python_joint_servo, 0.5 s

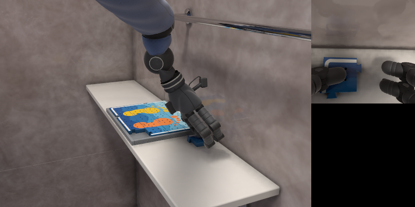R joints 108 53 -123 112 -61 -27 -122, 825 -403 27, 48 -18 -86, -9 -98 15, 51, tips 0 -37 161, 15 37 164, -15 37 163. Torso joints 580. Base. Camera 393 -1073 403, 36 87 -33, 92 -38 0
arm.servo_j([1.892, 0.922, -2.153, 1.948, -1.067, -0.468, -2.137])
arm.gripper.move(0.051)
arm.move_thumb(0.000, -0.037, 0.161)
arm.move_index(0.015, 0.037, 0.164)
arm.move_middle(-0.015, 0.037, 0.163)
torso.move(0.580)
base.move(0.000, 0.000, 0.000)

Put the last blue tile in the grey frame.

arm.servo_j([1.919, 0.974, -2.180, 2.080, -1.109, -0.520, -2.068])
arm.gripper.move(0.054)
arm.move_thumb(0.000, -0.040, 0.163)
arm.move_middle(-0.015, 0.036, 0.163)
torso.move(0.579)
